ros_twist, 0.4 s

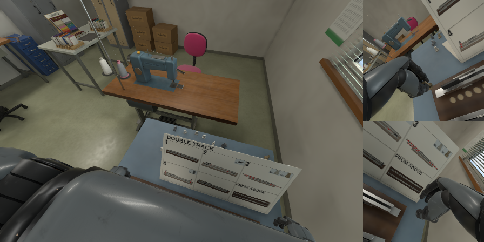R 155 -355 129, 0 0 -100, 100 -9 0, 29, tips 17 24 123, 26 69 125, 6 70 124, -13 40 66. L 154 309 109, 5 1 -100, -99 -10 -5, 0, tips 16 -36 123, 24 -53 124, 6 -54 124, -13 -42 57. Base. Camera 120 21 744, 56 17 -81, 29 -96 0

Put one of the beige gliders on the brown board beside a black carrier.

right_twist: {linear: {x: 0.000, y: 0.000, z: 0.000}, angular: {x: 0.00, y: 0.00, z: 0.00}}
right_gripper: {position: 0.030}
right_thumb: {thumb_x: 0.000, thumb_y: 0.000, thumb_z: 0.000}
right_index: {index_x: 0.000, index_y: 0.000, index_z: 0.000}
right_middle: {middle_x: 0.000, middle_y: 0.000, middle_z: 0.000}
right_ring: {ring_x: 0.000, ring_y: 0.000, ring_z: 0.000}
left_twist: {linear: {x: -0.020, y: -0.010, z: -0.089}, angular: {x: -0.01, y: -0.01, z: 0.11}}
left_gripper: {position: 0.000}
left_thumb: {thumb_x: 0.000, thumb_y: 0.000, thumb_z: 0.000}
left_index: {index_x: 0.000, index_y: 0.000, index_z: 0.000}
left_middle: {middle_x: 0.000, middle_y: 0.000, middle_z: 0.000}
left_ring: {ring_x: 0.000, ring_y: 0.000, ring_z: 0.000}
cmd_vel: {linear: {x: 0.000, y: 0.000}, angular: {z: 0.000}}
